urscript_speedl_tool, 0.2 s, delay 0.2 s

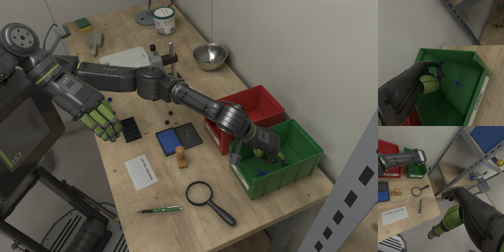R -239 498 476, 0 100 0, 93 0 -37, 96, tips 15 -12 123, 21 106 124, 4 106 125, -13 107 122, -28 104 102. L 190 782 570, 5 97 23, -99 1 17, 0, tips 33 -78 94, 29 -109 121, 6 -40 64, -10 -37 59, -22 -38 55. Camera 1754, -4 74 67, 100 5 0

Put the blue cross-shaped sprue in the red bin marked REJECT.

speedl(in_tool([0.000, 0.000, 0.000, 0.00, 0.00, 0.00]), a=5) # right
rq_move(0) # right
set_thumb([0.000, 0.000, 0.000]) # right
set_index([0.000, 0.000, 0.000]) # right
set_middle([0.000, 0.000, 0.000]) # right
set_ring([0.000, 0.000, 0.000]) # right
set_little([0.000, 0.000, 0.000]) # right
speedl(in_tool([0.016, -0.027, 0.000, 0.13, 0.26, -0.60]), a=5) # left
rq_move(255) # left
set_thumb([0.000, 0.000, 0.000]) # left
set_index([0.000, 0.000, 0.000]) # left
set_middle([0.000, 0.000, 0.000]) # left
set_ring([0.000, 0.000, 0.000]) # left
set_little([0.000, 0.000, 0.000]) # left
